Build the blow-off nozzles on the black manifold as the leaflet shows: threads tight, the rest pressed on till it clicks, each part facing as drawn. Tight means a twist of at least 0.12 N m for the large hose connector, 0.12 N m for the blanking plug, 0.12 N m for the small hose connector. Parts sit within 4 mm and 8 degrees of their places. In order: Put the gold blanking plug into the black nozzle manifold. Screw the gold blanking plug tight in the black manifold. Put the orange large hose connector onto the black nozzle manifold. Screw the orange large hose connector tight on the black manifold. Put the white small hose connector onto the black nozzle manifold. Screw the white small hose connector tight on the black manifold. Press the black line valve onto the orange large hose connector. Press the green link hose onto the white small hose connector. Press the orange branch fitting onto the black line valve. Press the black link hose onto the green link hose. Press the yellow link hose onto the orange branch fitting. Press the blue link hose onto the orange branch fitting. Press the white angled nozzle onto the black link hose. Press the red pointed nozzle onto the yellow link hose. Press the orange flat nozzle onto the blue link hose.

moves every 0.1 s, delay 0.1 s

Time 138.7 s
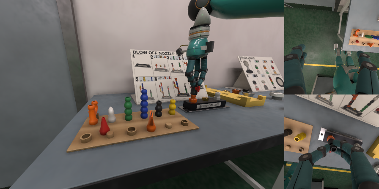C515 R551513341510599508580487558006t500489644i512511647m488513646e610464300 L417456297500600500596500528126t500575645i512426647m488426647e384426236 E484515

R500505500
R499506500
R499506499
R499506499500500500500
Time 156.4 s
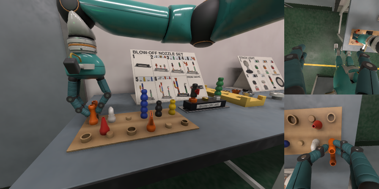C515 R465528312500600500403500475011t500484646i512511647m488513647e539475316 L417456297500600500596500528126t500575645i512426647m488426647e384426236 E484515

R501474500i500487494
R503461500i500487494m500485493
R507454502500498500500
R519457506500488500500e516470502
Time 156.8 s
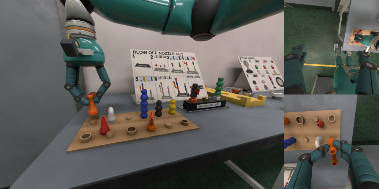C515 R466517312500600500403500475007t500487645i512510646m488512647e540469316 L417456297500600500596500528126t500575645i512426647m488426647e384426236 E484515

R534466510499478500500e533471504
R545479514499475500500e543483504
R551490517499474499500t500519491i500486494m500483493e547497503
R551494518499474499500t500521489i500484492m500481491e549497499
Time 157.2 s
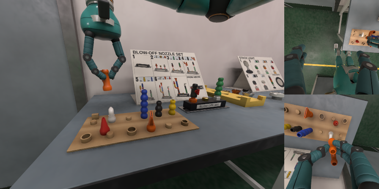C515 R479503316500600500414500450007t500487645i512510646m488512647e553459318 L417457297500600500596500528126t500575645i512426647m488426647e384426236 E484515

R550497517498474500500t500523487i500482491m500479490e550491495
R550496517499474500500t500523488e548491492
R551497517499474499500e544500491
R551495518499474500500e543500488
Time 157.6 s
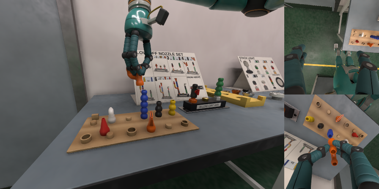C515 R502501324500600498440499420006t500488644i512510646m488512647e575457316 L417457297500600500596500528126t500575645i512426647m488426647e384426236 E484515

R551497518499474500500e541500486
R550497518499474500500e538498484
R549497517499474500500
R549497516499474500500
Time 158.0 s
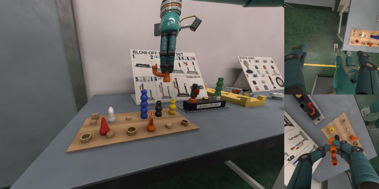C515 R524499332500600497476497403006t500488644i512510646m488512647e593457310 L417456297500600500596500528126t500575645i512426647m488426647e384426236 E484515

R549498515499475500500
R544498514499478501500
R536499512499481501500
R523505508500487500500
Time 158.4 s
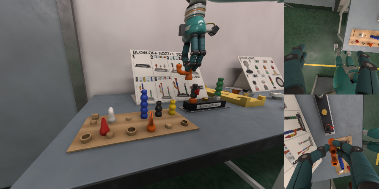C515 R545498339500600495512495401006t500488644i512510646m488512647e606456302 L417456297500600500596500528126t500575645i512426647m488426647e384426236 E484515

R512509504500492499500
R504507502
hold
hold
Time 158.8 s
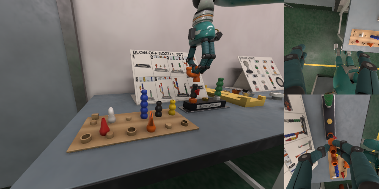C515 R552501341501600495526495404006t500488644i512510646m488512647e609457300 L417456297500600500596500528126t500575645i512426647m488426647e384426236 E484515

hold
R500501500500501501500
R501502500500503503500
R501503501499504504500
R501503501498505504500
